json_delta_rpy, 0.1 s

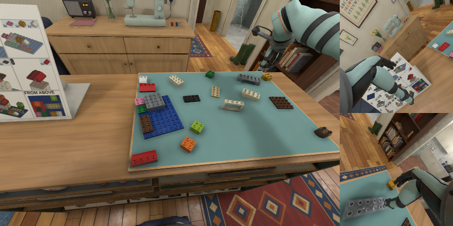R 680 -504 81, 0 1 -100, 34 -94 -1, 46, tips 13 10 105, 17 68 106, 4 69 105. L 504 276 332, 0 0 -100, -100 0 0, 81, tips 13 10 103, 18 -89 104, 3 -90 105. Base. Head -9 32. Camera 252 -14 344, 62 -13 -77, -14 -99 5

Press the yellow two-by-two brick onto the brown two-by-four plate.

{"right": {"position": {"x": 4.0, "y": -17.6, "z": -1.3}, "rotation": {"roll": -0.1, "pitch": 0.0, "yaw": -2.9}}}
